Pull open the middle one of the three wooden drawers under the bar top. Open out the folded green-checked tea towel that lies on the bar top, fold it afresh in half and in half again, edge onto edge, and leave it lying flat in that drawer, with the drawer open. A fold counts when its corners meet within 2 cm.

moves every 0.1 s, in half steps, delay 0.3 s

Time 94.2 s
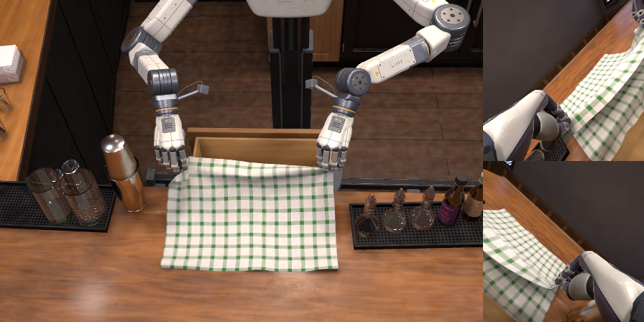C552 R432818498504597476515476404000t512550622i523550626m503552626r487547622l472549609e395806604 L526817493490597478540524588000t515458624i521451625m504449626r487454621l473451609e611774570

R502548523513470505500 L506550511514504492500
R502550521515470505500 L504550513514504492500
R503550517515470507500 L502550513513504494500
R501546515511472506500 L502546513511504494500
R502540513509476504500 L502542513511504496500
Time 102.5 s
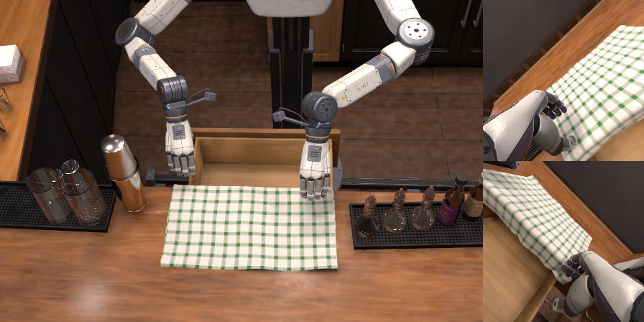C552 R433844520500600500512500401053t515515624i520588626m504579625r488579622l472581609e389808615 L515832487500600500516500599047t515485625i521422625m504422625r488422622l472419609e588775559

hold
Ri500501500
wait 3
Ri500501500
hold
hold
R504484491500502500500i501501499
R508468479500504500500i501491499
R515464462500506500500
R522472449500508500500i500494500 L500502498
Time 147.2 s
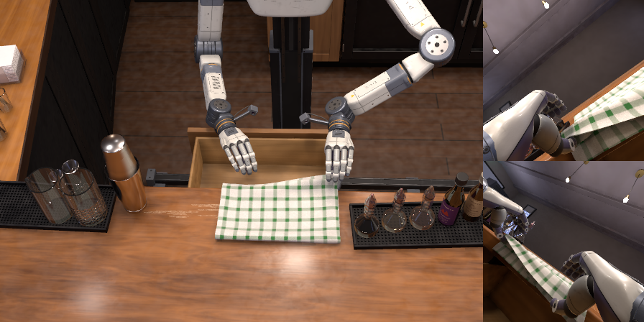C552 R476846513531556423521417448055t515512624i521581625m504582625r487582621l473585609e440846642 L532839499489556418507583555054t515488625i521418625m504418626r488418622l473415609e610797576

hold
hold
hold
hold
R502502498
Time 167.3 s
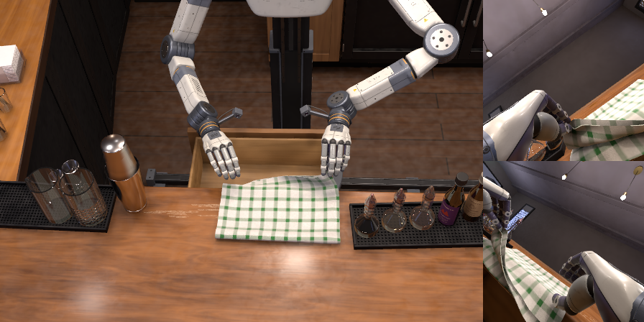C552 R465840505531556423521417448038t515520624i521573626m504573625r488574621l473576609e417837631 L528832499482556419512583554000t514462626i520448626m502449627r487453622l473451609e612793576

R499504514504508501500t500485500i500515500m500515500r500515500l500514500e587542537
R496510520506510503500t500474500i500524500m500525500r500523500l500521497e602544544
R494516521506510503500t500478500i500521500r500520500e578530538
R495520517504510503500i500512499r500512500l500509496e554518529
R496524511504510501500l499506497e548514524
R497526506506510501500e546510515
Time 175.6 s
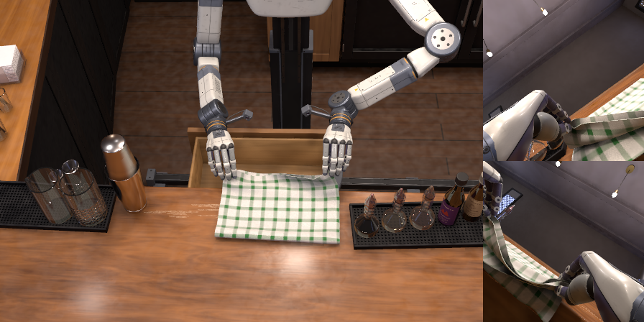C552 R464841505517556419511417445000t515535625i521549625m505550626r488547621l472549609e441846638 L529831499482556419512583554000t514462626i520448626m502449627r487453622l473451609e613793577

R499476485502500500500 L511500496502500498500
R500486490m502490495 L507498497
hold
Rt504536483 L500500500
hold
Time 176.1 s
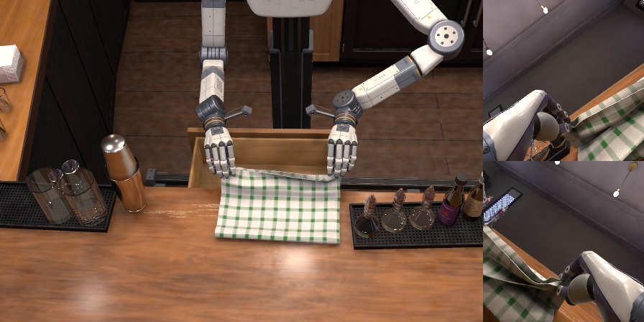C552 R463833501517557420512418444000t515535625i522549625m503549626r488547621l472549609e446846632 L532831498482557420512582556000t514462626i520448626m502449627r487453622l473451609e615791578

hold
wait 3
R499510506 L500504502
R500522512498500500500 L501508504498500502500
R501532516 L503512507
R501534518498500500500 L500512508498500500500
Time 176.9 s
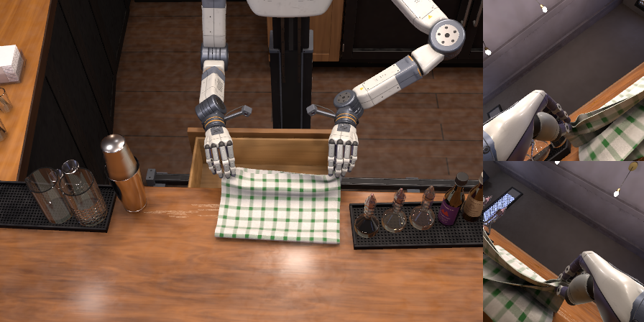C552 R463833501517557420511418444000t516535625i522549625m505550626r488547621l472549609e447846631 L532831497483557420512582556000t514462626i520448626m502449627r487453622l473451609e616791578

R499532514 L500512508
R500530512 L501512506
R498528508 L501512506
R498526508 L501512506e496502497
R499522506 L499510504
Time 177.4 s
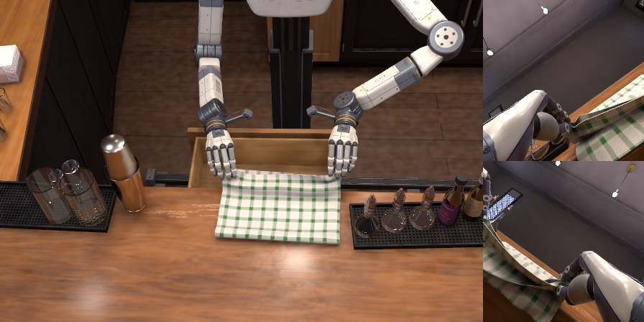C552 R463841505517556419511417445000t516535625i522549625m505550626r488547621l472549609e440846637 L533834499482556419512583555000t514462626i520448626m502449627r487453622l473451609e615793579

R499520506 L500506502
L500504502
hold
hold
hold
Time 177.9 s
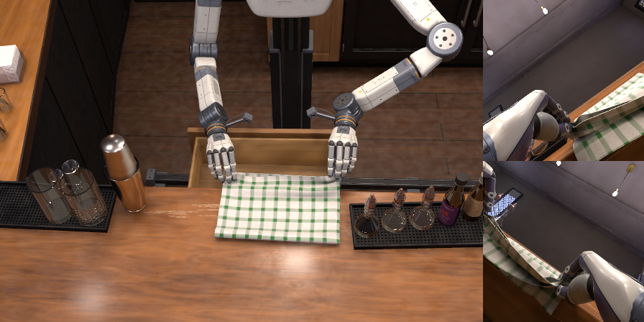C552 R463847506517556419511417445000t516535625i522549625m505550626r488547621l472549609e436845639 L533836500482556419512583555000t514462626i520448626m502449627r487453622l473451609e615794579

R500498498t503535484
R501496496t502526489i498490495m499496496r500504501l499504501
R499494496t500508496i499504500m499507499r500508500l499511501
R499494496t499495499i500513500m499511499r499519502l500515500
R500494498t500492500i500514500m500513500r500515501
R502494500t500489501i500513499m500511500r500509499
R501496504t500495500i500505499m500505500l501505500
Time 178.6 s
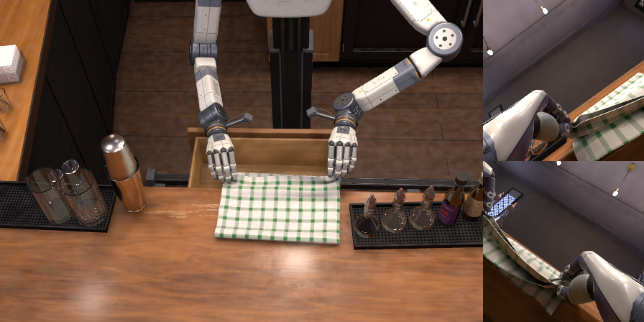C552 R463846506517556419511417445001t515537624i521553626m504554625r488553622l471556610e437845638 L533836500482556419512583555000t514462626i520448626m502449627r487453622l473451609e615794579

R502496509t500499500i500501500
R502498513i500499501
R501500515
R500500512i500499500
R500500510
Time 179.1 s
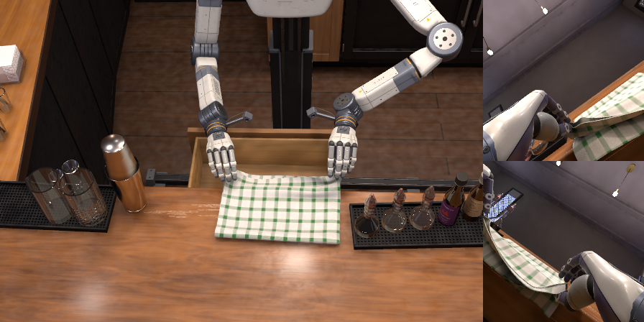C552 R464844507517556419511417445022t515528624i521566625m504565625r487565621l473567609e439846639 L533836500482556419512583555000t514462626i520448626m502449627r487453622l473451609e615794579

R500500508
R501500506
hold
hold
R500500500
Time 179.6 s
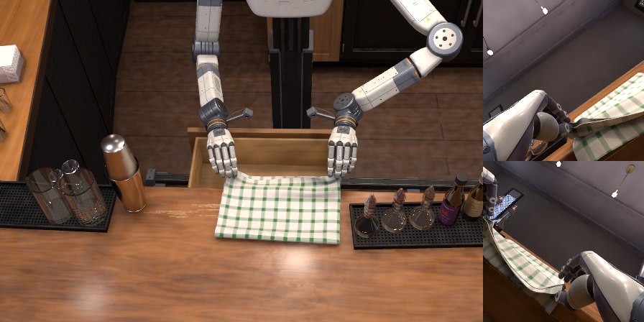C552 R464844509517556419511417445021t515529624i521565625m504565625r487565621l473567609e439846642 L533836500482556419512583555000t514462626i520448626m502449627r487453622l473451609e615794579

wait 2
R504500503
R505502507
R504502509
R504502511
R504502511
R504502509
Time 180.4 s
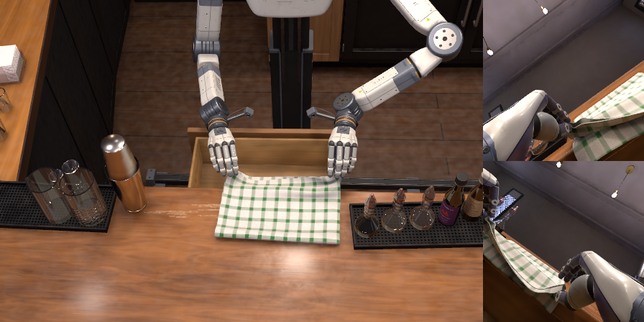C552 R464845511517556419511417445021t515529624i521565625m504565625r487565621l473567609e439846643 L533836500482556419512583555000t514462626i520448626m502449627r487453622l473451609e615794579

hold
R502500502
hold
hold
hold
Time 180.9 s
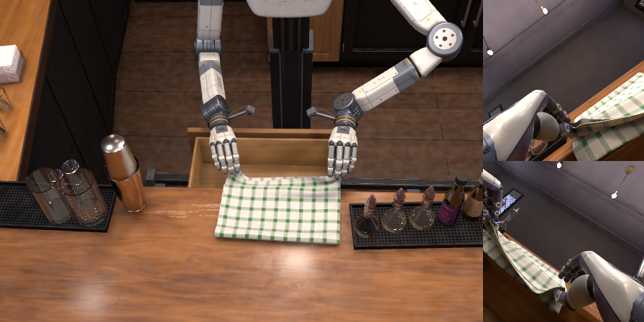C552 R465845513517556419511417445021t515529624i521565625m504565625r487565621l473567609e440847645 L533836500482556419512583555000t514462626i520448626m502449627r487453622l473451609e615794579

hold
hold
hold
hold
hold
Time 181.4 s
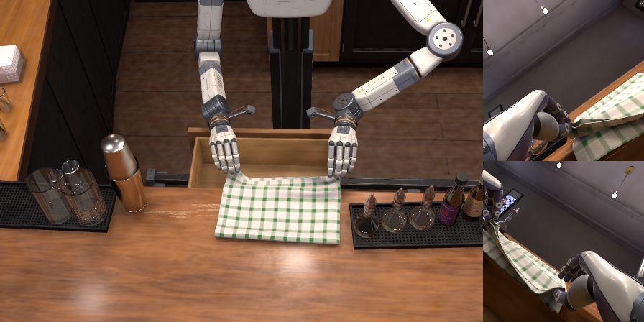C552 R465845513517556419511417445021t515529624i521565625m504565625r487565621l473567609e440847645 L533836500482556419512583555000t514462626i520448626m502449627r487453622l473451609e615794579

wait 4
R500502500t500504500i500496500m500497500r500498501l500496500
R502504500t500505500i500495500m500495500r500496500l500495500
R502506502t500505500i500495500r500496500l500494500
R500506502t500505500i500494500m500495500r500495500l500494500
R499506504t500504500i500495500m500495500r500495500l500494500
R499504504t500504500i500494500m500495500r500495500l500494500
R499504504t500504500i500494500m500495500r500495500l500494500
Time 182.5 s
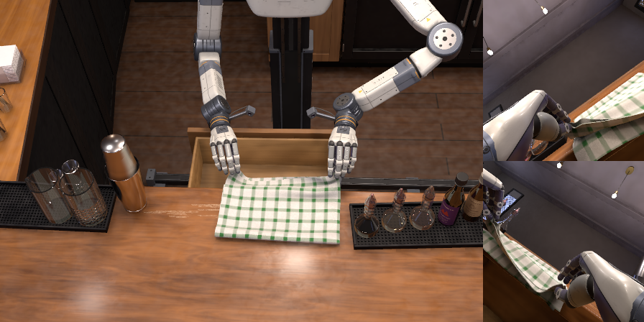C552 R465846513517556419511417445011t515534624i521560626m504561625r487561621l473562610e440847645 L533836500482556419512583555000t514462626i520448626m502449627r487453622l473451609e615794579

R500504502t500505500i500494500m500495500r500495500l500494500
Rt500505500i500493499m500495500r500495500l500494500
Rt500507500m500495500r500495500
R499494496t500506499m500494499r500495500
R496488491t500510497i499494498m500496498r500496500 L502498498
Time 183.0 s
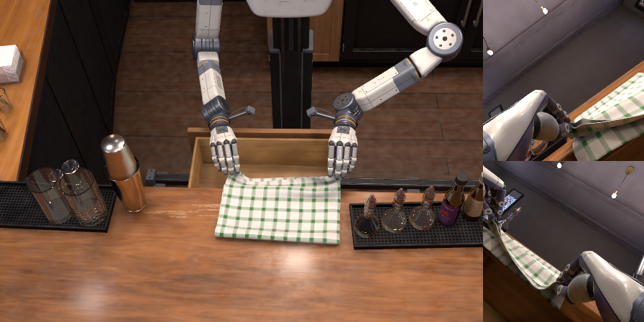C552 R465847514517556419511417445000t515537625i521552626m504553626r487553622l472552610e439846646 L533836500482556419512583555000t514462626i520448626m502449627r487453622l473451609e615794579

R495480485t501523491i499487495m501493496 L502494498
R493476482t503534485i498481492m501491495 L501492496
R492468478t504537482i497481491m501490495 L501490494
R489462473 L502486490
R485458471e521498467 L502482490
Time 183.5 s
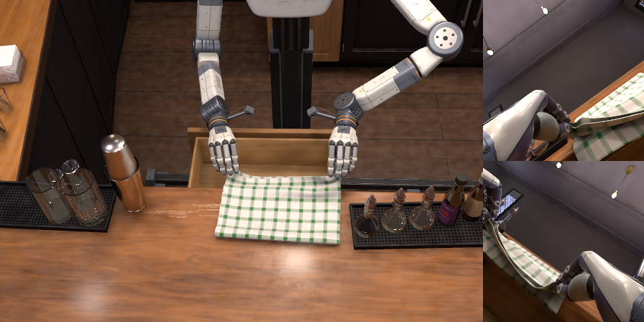C552 R464843511517556419511417445000t516538626i522549625m504553626r487547622l472549610e440846643 L533835500482556419512583555000t514462626i520448626m502449627r487453622l473451609e615793579

R485462475502500500500e520498469 L502482490
R484464479t506530485 L502484490502500500500
R487472483502500500500 L502486492
R492484490m501488494 L499492494
R496494497 L500498498
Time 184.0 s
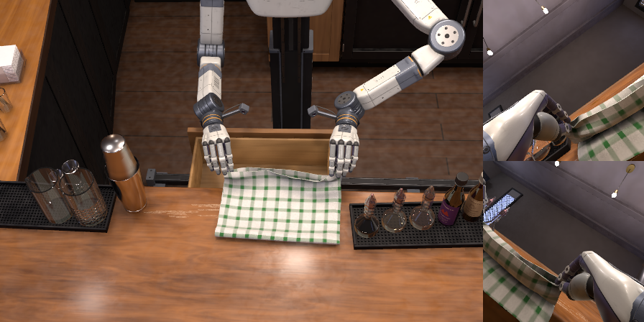C552 R461835505517557419512418444000t513546623i523548625m504552626r487547622l472549610e443846637 L533832498482556419512583555000t514462626i520448626m502449627r487453622l473451609e616792578

hold
hold
hold
hold
hold
hold
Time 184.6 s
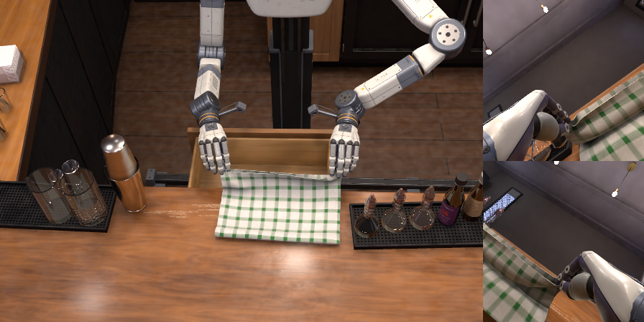C552 R460831503517557420512418444000t513547623i523548625m504553627r487547622l472549610e444846634 L533830497482557420512582556000t514462626i520448626m502449627r487453622l473451609e616791578

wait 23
R500484488502500500500e503498482 L498484489502500498500
R501468476504500501500e503494466 L496470479
R501458465504500501500e497488453 L494458468504500499500
R501456462506500501500e488484447 L493458464506500499500
R499454455508500502500e479478439 L494454458508500500500
R497456451510500502500e472472434 L494456456511500498500
